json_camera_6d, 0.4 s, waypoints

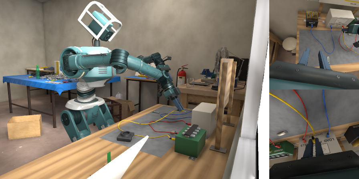R 257 107 1059, 47 87 -17, 54 -13 83, 9. L 249 -69 1359, 43 84 -33, -73 10 -68, 30. Base. Camera 375, 2 -99 -17
{"right": {"position": [0.257, 0.107, 1.059], "rotation": [-0.697, 0.481, 0.531, 0.541, -0.134, 0.831], "gripper": 0.009}, "left": {"position": [0.249, -0.069, 1.359], "rotation": [0.536, -0.528, -0.659, -0.729, 0.104, -0.677], "gripper": 0.030}, "base": [0.000, 0.000, 0.000]}

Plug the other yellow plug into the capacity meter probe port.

{"right": {"position": [0.295, 0.155, 1.045], "rotation": [-0.703, 0.476, 0.528, 0.536, -0.133, 0.834], "gripper": 0.000}, "left": {"position": [0.249, -0.068, 1.359], "rotation": [0.537, -0.528, -0.659, -0.729, 0.103, -0.676], "gripper": 0.030}, "base": [0.000, 0.000, 0.000]}
